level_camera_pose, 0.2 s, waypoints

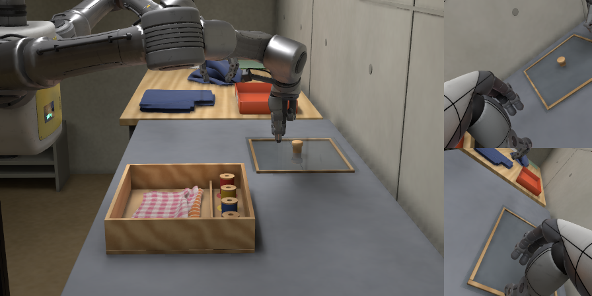R 137 379 1424, 0 100 4, 13 -4 99, 38, tips 14 23 134, 26 78 135, 7 78 135, -11 43 71. L -13 296 1738, 0 100 0, -100 0 -3, 45, tips 14 -20 134, 24 -82 135, 7 -81 135, -11 -81 131. Base. Camera 480, 0 28 96, 100 0 0
R534595606500600504513496599038t500500500i500500500m500500500r500500500 L497574684500600500400500497045t500500500i500500500m500500500r500500500 B500500500

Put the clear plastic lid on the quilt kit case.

R540595618501600504517496598038m500499500 L497574684500600500400500497046i501499500
